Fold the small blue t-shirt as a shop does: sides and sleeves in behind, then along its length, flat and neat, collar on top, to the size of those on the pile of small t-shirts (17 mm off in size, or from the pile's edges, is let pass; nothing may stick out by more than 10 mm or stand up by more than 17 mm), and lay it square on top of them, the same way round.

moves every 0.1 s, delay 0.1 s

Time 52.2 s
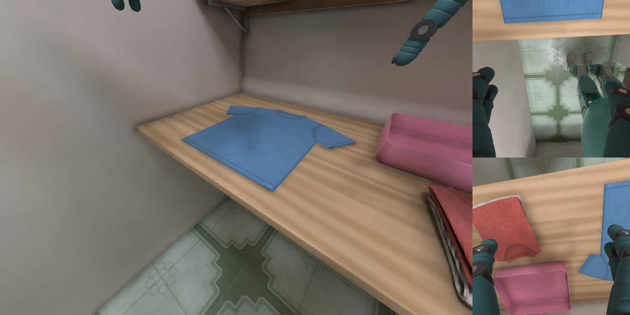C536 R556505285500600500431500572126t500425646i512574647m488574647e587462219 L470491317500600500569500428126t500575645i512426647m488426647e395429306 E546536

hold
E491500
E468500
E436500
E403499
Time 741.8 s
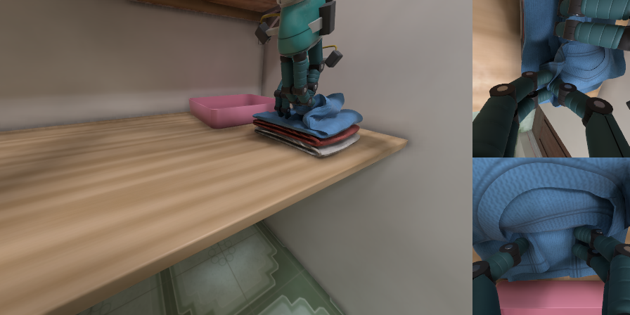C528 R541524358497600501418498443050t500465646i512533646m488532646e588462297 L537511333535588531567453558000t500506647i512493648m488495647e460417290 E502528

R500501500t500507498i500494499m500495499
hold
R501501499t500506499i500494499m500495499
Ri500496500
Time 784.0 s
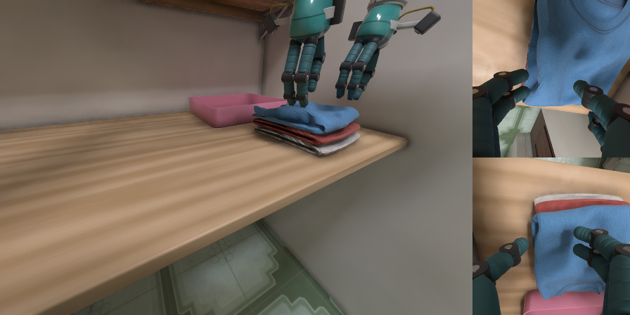C528 R570511349489599495423489437053t500464646i512534647m488534646e611460286 L538509337517596521562473574053t500536645i512466646m488466647e466424293 E502528

R502492504503500497500 L497494501497506503500
R501492504503500497500 L497494500497506503500
R501493504503501497500 L497495500497505503500
R501494504503501497500 L498496500497504503500
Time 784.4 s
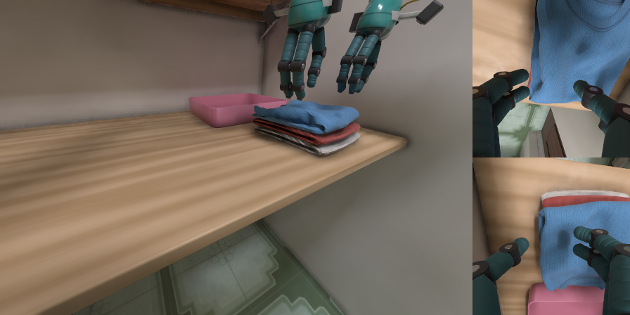C528 R571507351494600501422496437053t500464646i512534647m488534646e611457286 L536506337514598515569480569053t500536645i512466646m488466647e465426294 E502528

R501495503503500497500 L498496500497504502500
R501495503503500497500 L498496500498504502500
R501495504502500498500 L497497501499503502500
R501496503502500498500 L498498499498503502500
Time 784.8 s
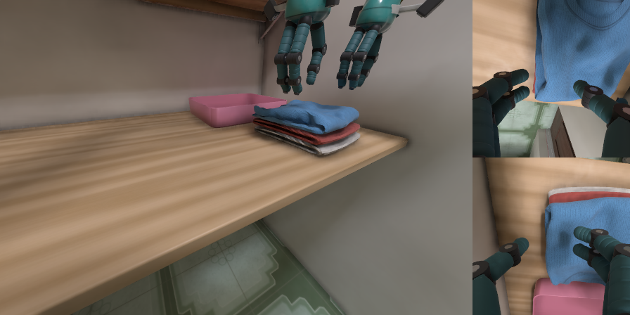C528 R571505352498600505422501437053t500464646i512534647m488534646e610456286 L535504336512599511573484566053t500536645i512466646m488466647e466427295 E502528

R501498502
hold
hold
hold
R500501500t500508500i500491500m500492500 L505502502t500492500i500508500m500509500
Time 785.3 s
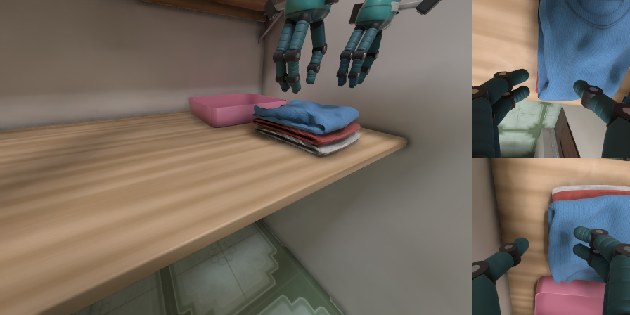C528 R572504353500600506422503437053t500464646i512534647m488534646e610455286 L535504336511599509575486565053t500536645i512466646m488466647e466428295 E502528

R500502500t500512500i500488500m500488500 L510503504500501501500t500488500i500512500m500513500
R500503499500500499500t500512500i500488500m500488500 L512504504499501502500t500488500
R500504499t500503499i500497499m500498499 L512504503t500497499i500502500m500503499
R500505499501500499500t500509497i500493498m500494498 L512505503499501501500t500491498i500506499m500507498
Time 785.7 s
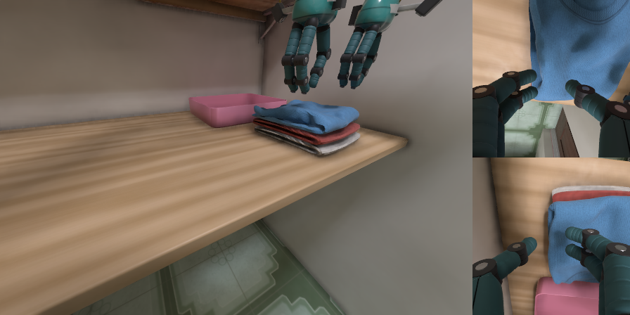C528 R572505353500600506422504437032t500475646i512523647m488524646e610456286 L539505338509599508576488564031t500525646i512476646m488477647e470431295 E502528

R500506499501500499500t500503500i500498500m500498500 L513506505499501501500t500498500i500501500m500502500
R501507500500500498500t500509498i500493499m500493499 L513507505499501502500t500492499i500506499m500507499
R501507500t500512497i500491498m500491498 L513507504499501502500t500502501i500501501m500499501
R500507500501500499500t500500501i500499500m500500501 L511507504499501502500t500502501
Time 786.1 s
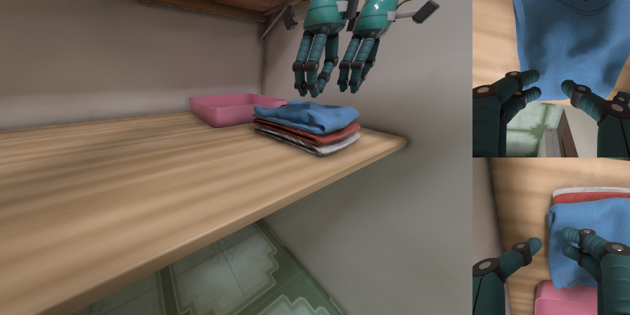C528 R572507353503600507422506437021t500481644i512519646m488520645e610457286 L544508339507600506577491564022t500519645i512479646m488481646e478437294 E502528

R500507499501500499500t500494502i500504501 L509507503499501502500
R500507500i500506502m500505502 L506508501
R500508501500500499500 L503509500499500501500
R499509500m500503501 L502509499
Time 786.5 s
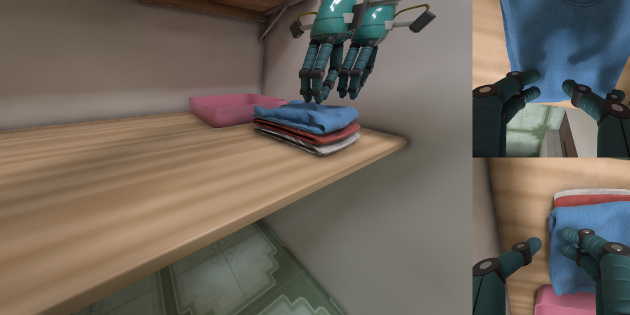C528 R573511353504600507423508437024t500478645i512520646m488519646e611458286 L547512341505600504577494563026t500522646i512479647m488479647e486445292 E502528

R498510499e500499500 L502511498
R498509499m500504500 L501511498
R498508500 L501510498
R499507500m500504500 L500508498t500502500
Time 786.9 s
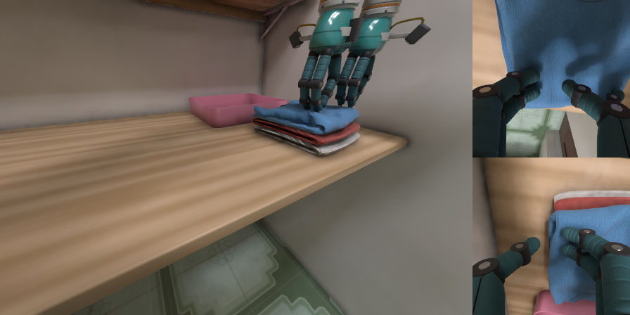C528 R573515353504600507423508437025t500478645i512521647m488520647e611458285 L547516340505600504577494563026t500521646i512479647m488479647e486447293 E502528

R499506500 L500507498
R499504501 L500506498
R499503501 L499505497
R500502501 L498504496
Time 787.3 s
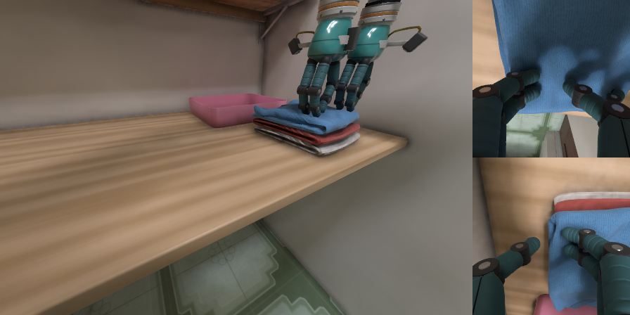C528 R573518353504600507423508437026t500478645i512521647m488522647e611460285 L547518340505600504577494563027t500523646i512479647m488479647e486448293 E502528

R501502501 L497503496
R502502501 L496502497
R502502501m500499500 L496502498t500499500
R502502501m500498500 L496501498
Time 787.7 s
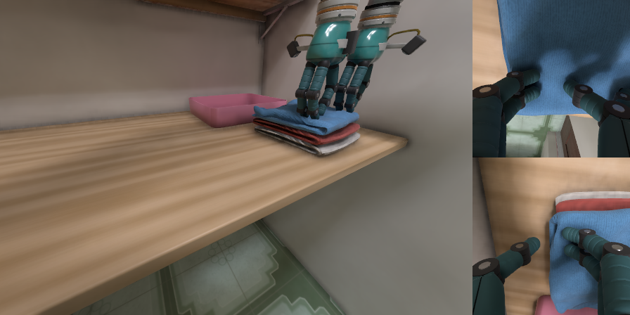C528 R573518353504600508423508437027t500478645i512521647m488523647e611460285 L546519338504600504577494563027t500523646i512479647m488479647e484446294 E502528

R501502501 L497501498
R501502501 L497501497
R502502501 L496501497
L496500498
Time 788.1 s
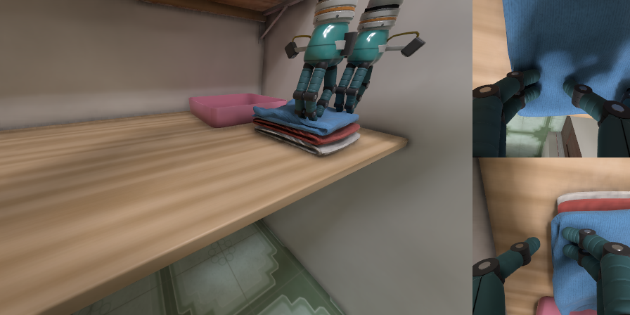C528 R574519353504600507423508437026t500478645i512521647m488521647e611461286 L545520337504600504577494563027t500523646i512479647m488479647e482445295 E502528

R501501501 L498500498
R501501501 L498501498
R501502501i500501500 L498501498
L498501499
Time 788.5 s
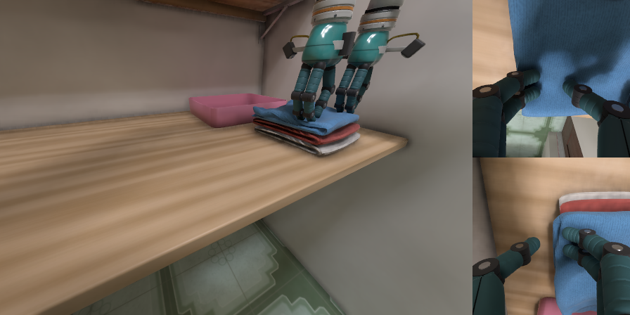C528 R574520354504600507423508437026t500478645i512521647m488521647e611461286 L543520336504600504577494563026t500522646i512479647m488479647e480443295 E502528

R501501500 L498501500
R501500500 L498501500
hold
Li500499500
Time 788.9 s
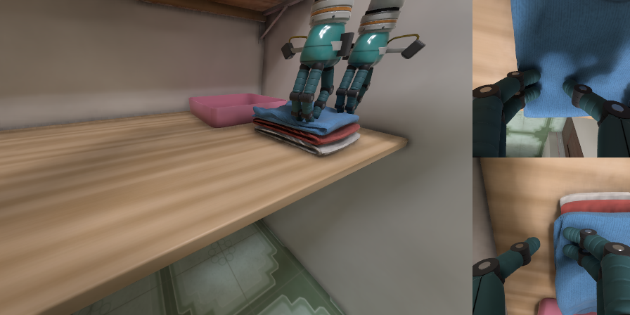C528 R575520354504600507423508437027t500478645i512522647m488521647e611461286 L543520336504600504577494563026t500522646i512479647m488479647e479443295 E502528

Ri500499500
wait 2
R501501501 Lm500499500
R501502501 L501501500i500498500
R501502501 L501502499
R501502502i500499500 L500502499e503498499
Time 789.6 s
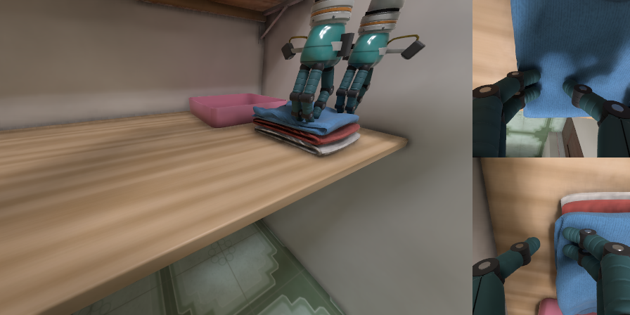C528 R575520354504600507423508437027t500478645i512522647m488521647e611461286 L543521336504600504577494563026t500522646i512479646m488479647e479443295 E502528

Rm500499500 Lm500499500
L500501500
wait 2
Lm500498500
hold
R500498500m500499499 L500499500i500498501
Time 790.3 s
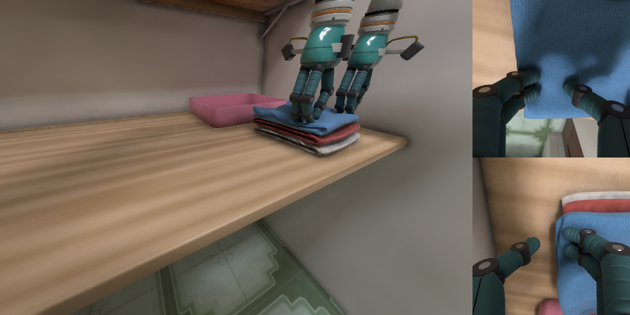C528 R575520355504600507423508437027t500478645i512521647m488521647e611461286 L543521336504600504577494563026t500522646i512479646m488479646e480442295 E502528

R500496501 L500496500m500498501
R500495501 L501494500i500497501
R500495501 L501494500m500499501
R500494500m500501501 L501494500i500499500m500501500
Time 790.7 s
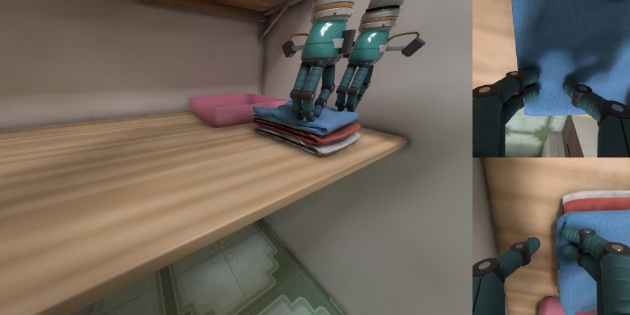C528 R575519355504600507423508437026t500478645i512521647m488520646e611461286 L543519336504600504577494563028t500522646i512478647m488477647e480442295 E502528

R499493500 L500493501i500501500
R499493500 L499492501
R499494500 L499493501
R499494500 L499494501
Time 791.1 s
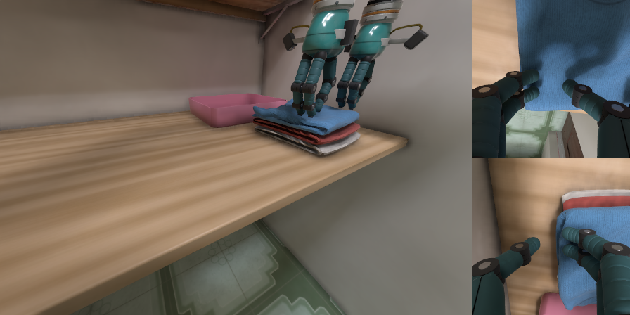C528 R575516355504600507423508437026t500478645i512521647m488522647e611460286 L543516336504600504577494563027t500522646i512478647m488478647e480440294 E502528

R498494502501500500500 L499495502
R496494505 L497495504
R493495507 L495495507
R491495508 L493496509
